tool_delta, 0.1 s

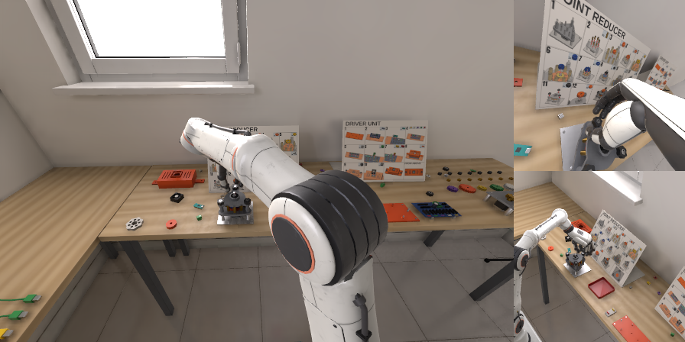R -90 474 606, 0 100 -1, 61 1 79, 34, tips 29 39 177, 34 94 178, 9 95 178, -14 57 93, -31 56 83. Base. Camera 586, 0 56 83, 100 0 0

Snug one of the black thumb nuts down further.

R496500498499502481499t489501500i500501500m500500500r500500500l501499501 B500500500
